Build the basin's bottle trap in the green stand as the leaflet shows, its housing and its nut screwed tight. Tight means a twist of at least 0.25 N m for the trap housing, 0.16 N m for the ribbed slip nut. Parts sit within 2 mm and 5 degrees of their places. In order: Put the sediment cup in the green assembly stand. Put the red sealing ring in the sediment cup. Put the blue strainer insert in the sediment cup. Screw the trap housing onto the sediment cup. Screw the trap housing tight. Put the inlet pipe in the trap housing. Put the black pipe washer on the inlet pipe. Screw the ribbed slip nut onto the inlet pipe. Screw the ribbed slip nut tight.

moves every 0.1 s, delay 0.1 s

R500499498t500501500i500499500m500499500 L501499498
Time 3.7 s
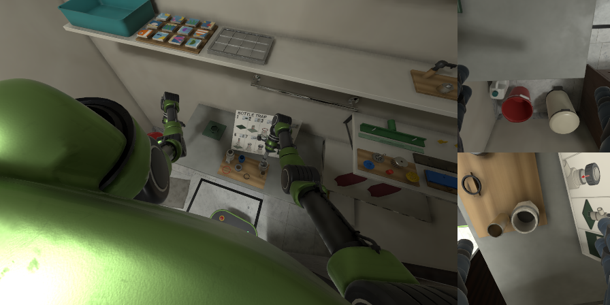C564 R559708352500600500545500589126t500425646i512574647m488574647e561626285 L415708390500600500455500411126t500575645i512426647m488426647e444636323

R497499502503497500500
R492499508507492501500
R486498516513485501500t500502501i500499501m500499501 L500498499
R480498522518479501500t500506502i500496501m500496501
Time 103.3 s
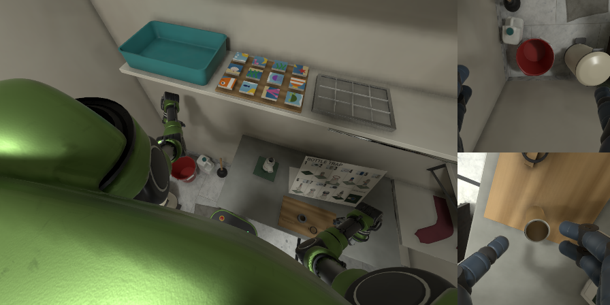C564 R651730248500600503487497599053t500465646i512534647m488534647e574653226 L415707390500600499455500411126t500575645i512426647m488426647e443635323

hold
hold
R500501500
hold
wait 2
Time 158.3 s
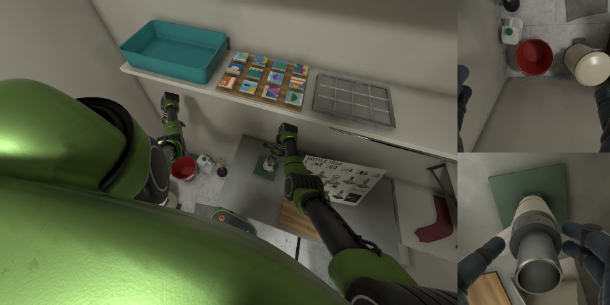C564 R568717346500600503538497592059t500461645i512537646m488537646e564630280 L415708390500600499455499411126t500575645i512426647m488426647e444636323

R500498498499497499500t500512500i500488500m500488500
R500499498500528499500t500511500i500501500m500488500
R501500498500549500500t500504499i500497499m500497499
R501500498500560500500t500514496i500488497m500489497
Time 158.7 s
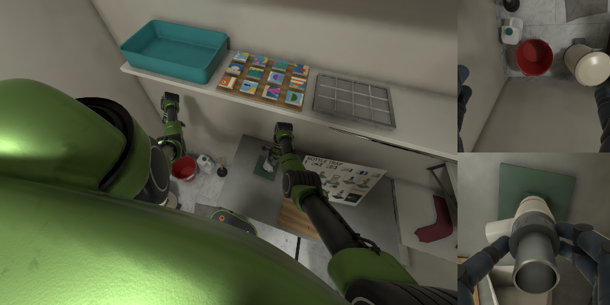C564 R568717346501600503521497598043t500469646i512530647m488529647e563629281 L416708390500600499455500411126t500575645i512426647m488426647e444636323

R500500498500563501500t500523491i500478494m500480493
R499499498500563500500t500525491i500478494m500478493
R499499498500563501500t500526491i500477494m500477493
R500499499501564501500t500525491i500477493
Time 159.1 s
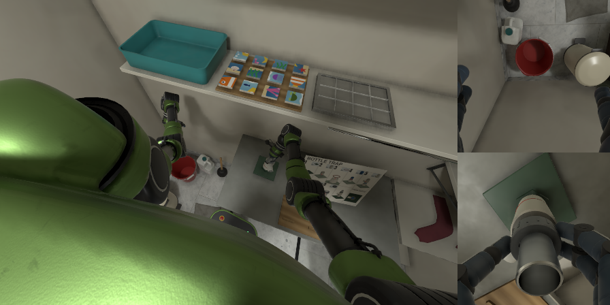C564 R568717346503600501586497552041t500472645i512529646m488529647e566637271 L415708390500600499455499411126t500575645i512426647m488426647e444636323

R500499499501553501500
R500499498501533501500
hold
hold
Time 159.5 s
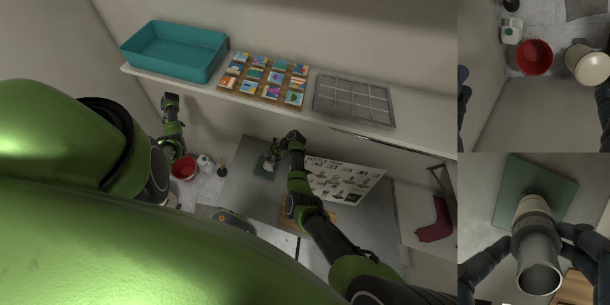C564 R568717347503600499600497501041t500472645i512529646m488529647e566642264 L415707390500600499455500411126t500575645i512426647m488426647e444636323

hold
hold
R500499499500503500500
R500499499500505500500
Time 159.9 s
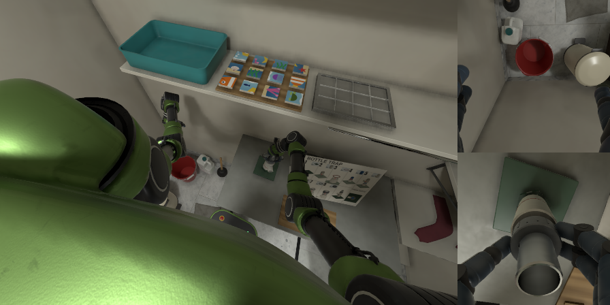C564 R568717346502600500600498497040t500472645i512529646m488529647e566642263 L415708390500600499455499411126t500575645i512426647m488426647e444636323

R500499499500508500500
R500499498500508500500
R501499498500509500500
R501499498500508500500
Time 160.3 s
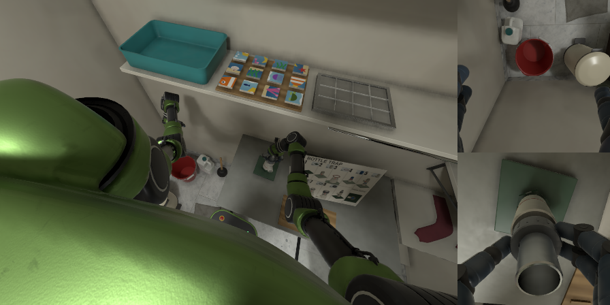C564 R568717347502600499599497490040t500472645i512529646m488529647e566643262 L415708390500600499455500411126t500575645i512426647m488426647e444636323

R501499498500509500500
R500499499500508500500
R500499499500508500500
R500499499500508500500
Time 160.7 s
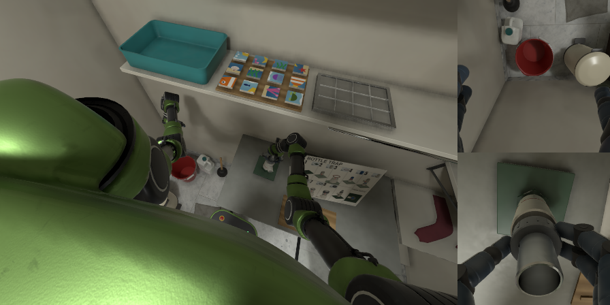C564 R568717347502600499598497479040t500472645i512529646m488529647e565644260 L415708390500600499455500411126t500575645i512426647m488426647e444636323

R501499499501509500500
R501499498501509500500
R501499498500509500500
R500499498500508500500
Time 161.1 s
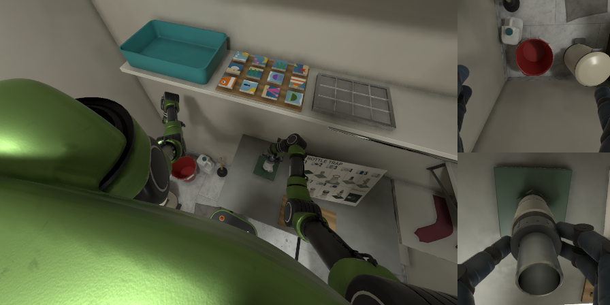C564 R568717347502600499595498469040t500472645i512529646m488529647e565645258 L415708390500600499455499411126t500575645i512426647m488426647e444636323

R500499499500508500500
R500499499500508500500
R501499499500509500500
R501499499500509500500
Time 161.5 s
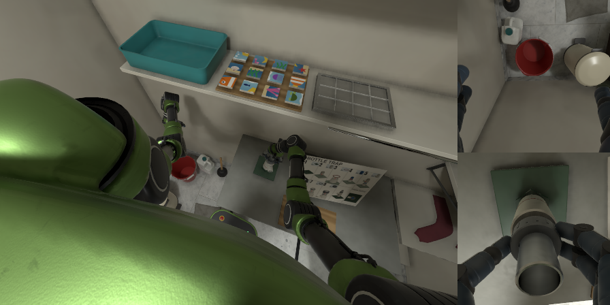C564 R568717347502600499592497461041t500472645i512529646m488529647e565646257 L415708390500600499455500411126t500575645i512426647m488426647e444636323

R500499498500507500500
R500499498501505500500
R500499498501504500500
R501499498500504500500
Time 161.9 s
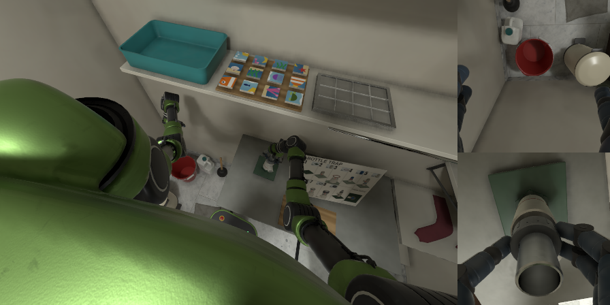C564 R568717347502600498589497454040t500472645i512529646m488529647e564646256 L415708390500600499455499411126t500575645i512426647m488426647e444636323

R501499499500503500500
R501499499500503500500
R500499499500505500500
R500499498500507500500
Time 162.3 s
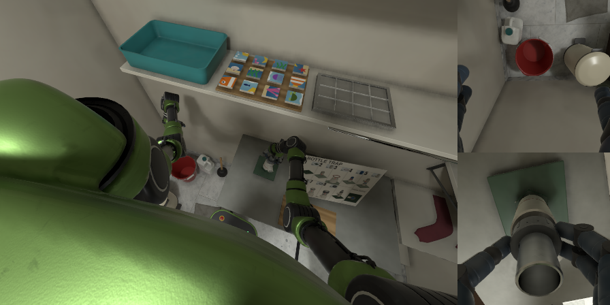C564 R568717347502600499586498450040t500472645i512529646m488529647e564647255 L416708390500600499455500411126t500575645i512426647m488426647e444636323

R500499498500508500500
R501499498500508500500
R501499498500508500500
R501499499500508500500
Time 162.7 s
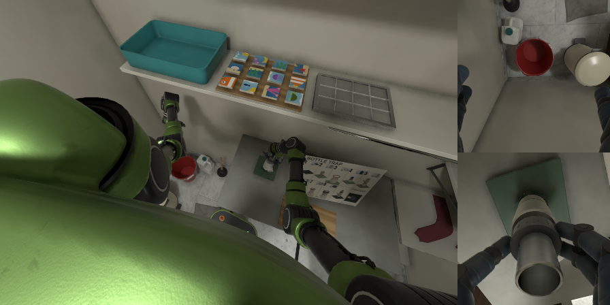C564 R568717347502600498582498442040t500472645i512529646m488529647e564647253 L415708390500600499455500411126t500575645i512426647m488426647e444636323

R500499499500508500500
R500499499500508500500
R501499499501509500500
R501499498500509500500
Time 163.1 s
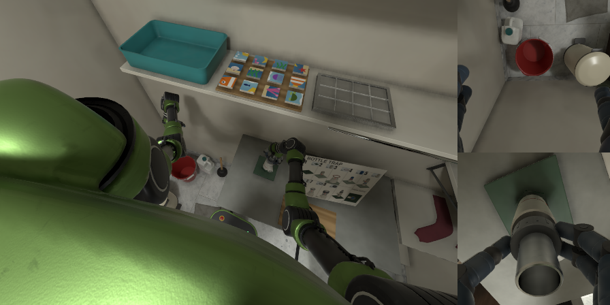C564 R568717347502600498577498436041t500472645i512529646m488529647e563648253 L416708390500600499455500411126t500575645i512426647m488426647e444636323

R500499498500499500500
hold
hold
hold
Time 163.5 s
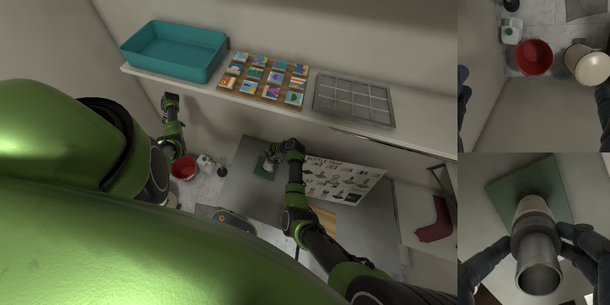C564 R568717347502600498576498435041t500471645i512529646m488529647e563648252 L415708390500600499455499411126t500575645i512426647m488426647e444636323

hold
R501499499500506500500
R501499499500510500500
R501499500500510499500
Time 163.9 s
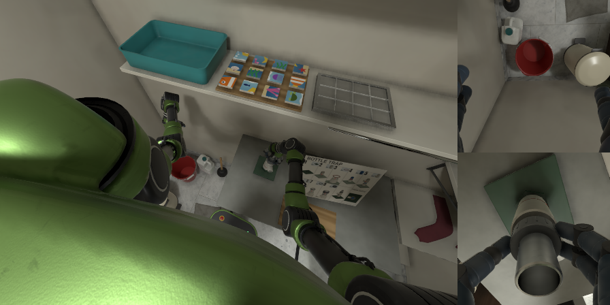C564 R568717347501600498576498435041t500471645i512529646m488529647e563648252 L415708390500600499455499411126t500575645i512426647m488426647e444636323

hold
hold
hold
hold
R501499498501502500500t500513497i500489498m500487497
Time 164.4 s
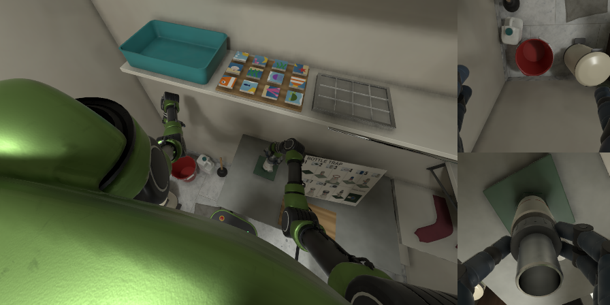C564 R568717347502600498571497430041t500471645i512529646m488529647e563648252 L416708390500600499455500411126t500575645i512426647m488426647e444636323

Rt500501500i500499500m500499500
R501498498500502500500t500499500i500501500m500501500
R500496498t500498500i500503500m500503500
R500489499t500497500i500504500m500504500
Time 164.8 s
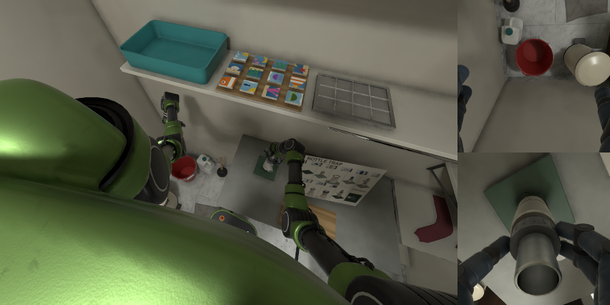C564 R568717347502600498571497430045t500469645i512530647m488531647e563648251 L416708390500600499455500411126t500575645i512426647m488426647e444636323

R500480499t500493500i500508500m500508500
R501469498t500487500i500511500m500510500
R501460497t500496500i500503500m500503500
R506455492t500492500i500508500m500508499
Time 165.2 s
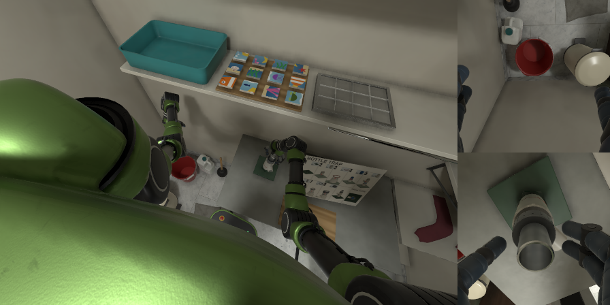C564 R568710347502600498570497429062t500460645i512539647m488539647e562649251 L415708390500600499455499411126t500575645i512426647m488426647e444636323

R511456486t500496500i500504500m500504499
R518461478t500492500i500508500m500508500
R522468474
R521476474i500504500m500504500
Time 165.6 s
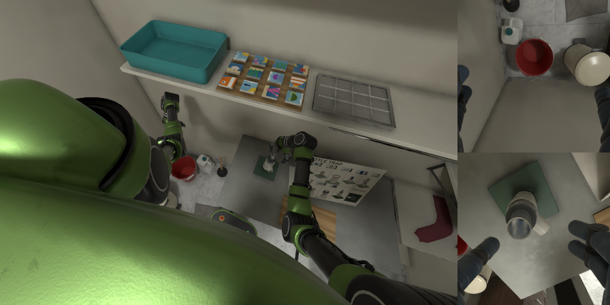C564 R573694341502600498570497429076t500453645i512546647m488546647e563650246 L416708390500600499455499411126t500575645i512426647m488426647e444636323

R518482478500501500500
R512490486
R506495493
hold
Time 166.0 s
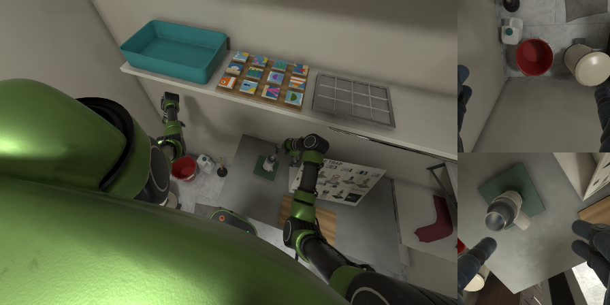C564 R578689336502600499570498428079t500451645i512547647m488548647e564651243 L415707390500600499455500411126t500575645i512426647m488426647e444636323

hold
hold
hold
hold
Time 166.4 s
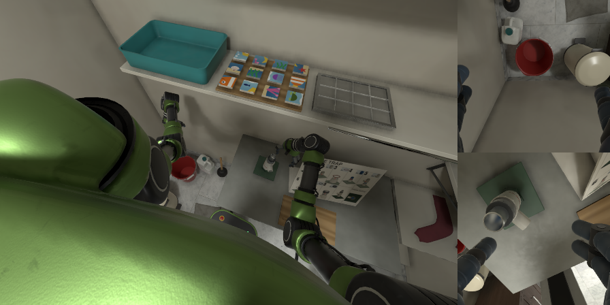C564 R578689336502600498570497428079t500451645i512547647m488548647e564651243 L415708390500600499455500411126t500575645i512426647m488426647e444635323

hold
hold
hold
hold
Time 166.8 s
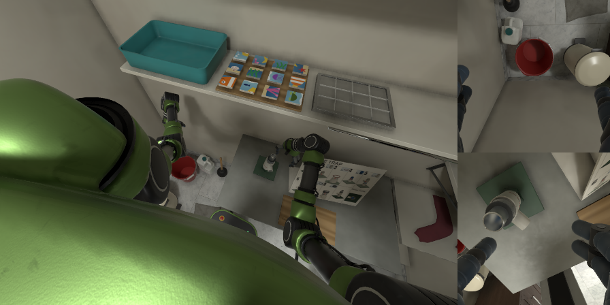C564 R578689336502600498570497428079t500451645i512547647m488548647e564651243 L415708390500600499455500411126t500575645i512426647m488426647e444636323

hold
hold
hold
hold
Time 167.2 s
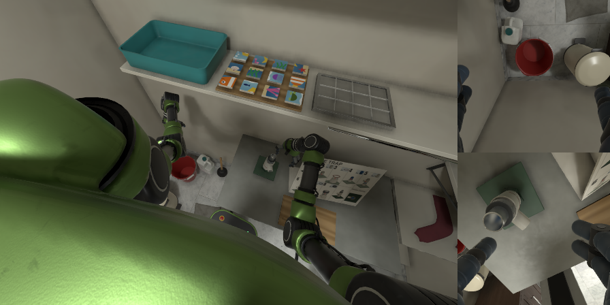C564 R578689336502600498570497428079t500451645i512547647m488548647e564651243 L415708390500600499455500411126t500575645i512426647m488426647e444636323

done
